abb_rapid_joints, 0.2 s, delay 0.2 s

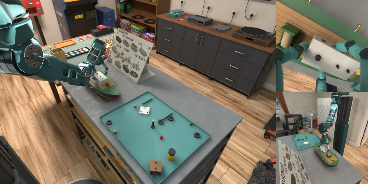R joints -37 42 63 31 -78 130, 493 383 947, 0 1 -100, -3 -100 -1, 60, tips 0 -37 152, 34 19 152, -34 19 152. Torso joints 743. Base. Camera 42 -527 1586, 52 58 -63, 75 -67 0
MoveAbsJ [-37.1,41.8,62.5,30.9,-78.1,129.8], vmax, fine, tool0;
g_MoveTo 59.7;
Set_thumb [0.0,-36.8,151.8];
Set_index [33.6,19.4,151.7];
Set_middle [-33.7,19.4,151.8];
Set_torso [743.2];
Set_base [0.0,0.0,0.0];

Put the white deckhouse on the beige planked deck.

MoveAbsJ [-37.2,42.0,62.2,30.9,-78.2,129.7], vmax, fine, tool0;
g_MoveTo 65.0;
Set_thumb [0.0,-40.0,151.9];
Set_index [36.4,21.2,151.8];
Set_middle [-36.4,21.2,152.1];
